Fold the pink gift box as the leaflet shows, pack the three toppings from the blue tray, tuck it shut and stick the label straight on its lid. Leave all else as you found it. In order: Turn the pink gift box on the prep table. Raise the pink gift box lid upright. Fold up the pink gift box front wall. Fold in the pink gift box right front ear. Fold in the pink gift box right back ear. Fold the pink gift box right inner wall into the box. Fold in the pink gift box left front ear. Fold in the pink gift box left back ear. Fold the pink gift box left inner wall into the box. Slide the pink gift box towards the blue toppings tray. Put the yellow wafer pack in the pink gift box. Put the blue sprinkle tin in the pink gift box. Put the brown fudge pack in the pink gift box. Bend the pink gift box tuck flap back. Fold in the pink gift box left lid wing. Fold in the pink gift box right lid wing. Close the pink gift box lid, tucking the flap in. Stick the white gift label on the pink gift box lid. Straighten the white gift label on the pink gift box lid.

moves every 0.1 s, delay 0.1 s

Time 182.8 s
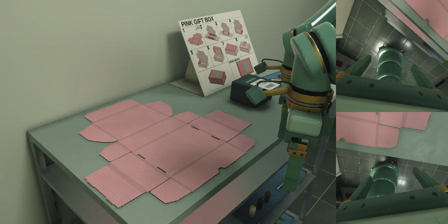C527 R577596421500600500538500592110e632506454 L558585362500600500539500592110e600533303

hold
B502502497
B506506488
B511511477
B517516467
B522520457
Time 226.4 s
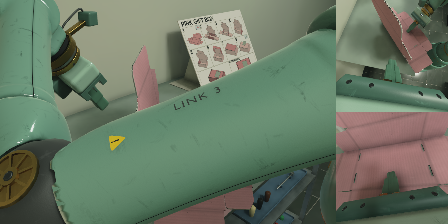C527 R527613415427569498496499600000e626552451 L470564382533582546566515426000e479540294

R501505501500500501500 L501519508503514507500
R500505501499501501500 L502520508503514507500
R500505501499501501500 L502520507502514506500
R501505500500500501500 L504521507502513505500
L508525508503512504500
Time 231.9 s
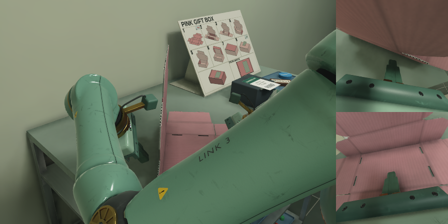C527 R527613415420560497496499600000e631556448 L488600389539584538516534407000e492561302

L487489486499494499500
L490491488500495499500
L493494491500497499500
L495497495
hold
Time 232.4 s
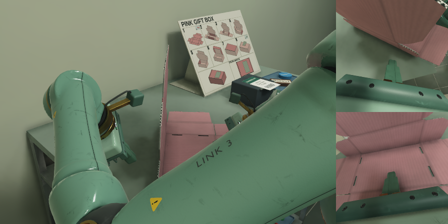C527 R527613415420560497496499600000e631556448 L482595382536584540526533409000e490557294

L500500500
hold
L500500499
R503504501 L500500494498498498500
R505502501500500498500 L501499488497495496500
R506500501 L502499481495493495500
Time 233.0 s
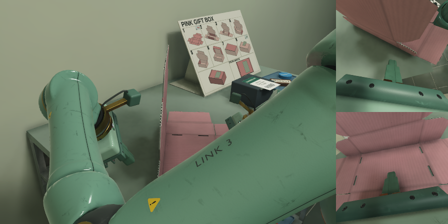C527 R528613415421561497496500600000e632556449 L481595379537584540530529409000e489556292

R507497501500499498500 L503499476494491493500
R508495501 L504500474493489492500
R508494501 L505500474492489491500e501493478
R508495500500499500500 L507500476492489491500
R507496500 L507500479492488491500
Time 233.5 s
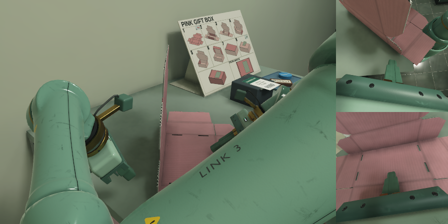C527 R531612416422562497495500600000e634554450 L483595367541583537549514414000e489553282

R508497499500498499500 L508499483493488492500
R509499498500498499500 L510500487495487494500
R509499497500497500500 L511500490496485497500
R509499497500497500500 L512500492497484499500
R509498497500497500500 L514501495498484500500
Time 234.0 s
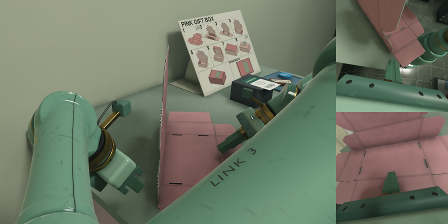C527 R536611415423563493491500600000e638552452 L488595359540583539570499429000e490548271

R509499496500497500500 L516501497499484501500
R510500496500497500500 L516501498499484501500
R511500495500497500500 L516501499498484501500e508498488
R511499495500497500500 L517502500498484501500
R511499495500497499500 L518502501498484501500
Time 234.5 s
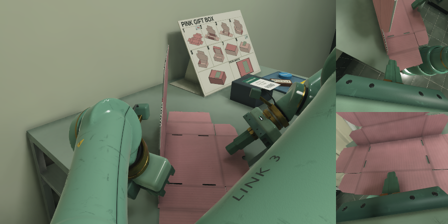C527 R541610413423563489486500599000e642550453 L497595358525585546589499454000e494545262

R511500495500497499500 L517503502498484500500
R511500494500497500500 L517503504498483500500
R512500494500497500500 L517502505498483501500
R511499494500496500500e505495504 L516502506499484501500
R511499494500496500500 L515502507499484501500
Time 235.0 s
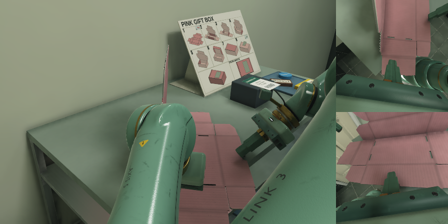C527 R547610410424564485480500598000e646548453 L506597360509587549599499483000e498549261

R511500494500497500500 L514502507498483500500
R510499493500497500500 L512502507498483500500
R510500493500497499500 L511503507498483500500
R508500494500497499500 L508502508498484498500
R507500495500497500500 L506502509498485495500
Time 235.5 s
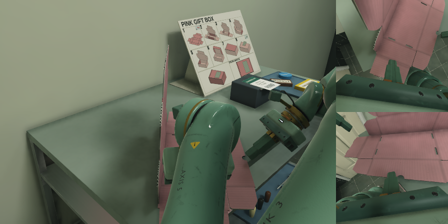C527 R553610406426564480473500596000e649546454 L513598365493588546598498518000e505563269

R507500496500497500500 L505502508498485494500
R508500496500497500500 L504501508498484494500e511516518
R506500496500497500500 L504501509498485494500
R505500496500497500500 L503501511498485494500
R503500496500497500500 L501502512498485494500
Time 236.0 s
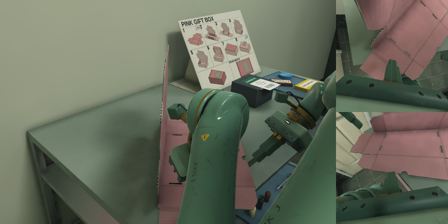C527 R557610404427564476468499595000e651545455 L515599370491591540588489546000e510572280

R502500496 L501501512499485493500
R502502496 L501501512499484493500
R502503496 L500501512499485494500
R501505496 L500502513498485494500
R501507495 L499502514498485494500
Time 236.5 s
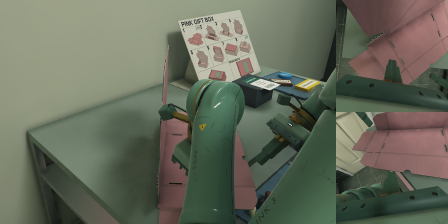C527 R557611402427564475467499594000e651545454 L515600376491593536572481567000e513576288

R500508495 L499502515498485494500
R499508495 L500502516499485494500
R499509494 L500503516499485494500
R499510494 L499503516498485494500
R498511494 L500504516498484494500
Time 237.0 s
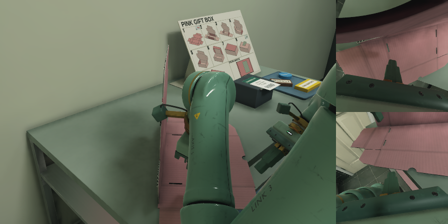C527 R557616399427564475467499594000e650550452 L514602385493595530547476585000e516579301

R497510494 L501505517499485495500
R497510495 L501513518500491497500
R497510496 L500521517500497499500
R497508496 L500523514
R497505497 L500520510
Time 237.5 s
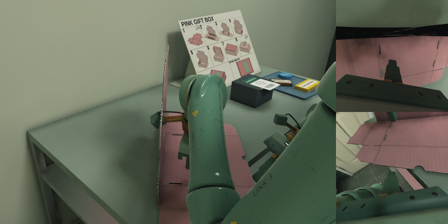C527 R555622397427564475467499594000e648555449 L514609394494596527530476592000e520580311

L500511505
hold
L501500500
hold
hold
L500502500
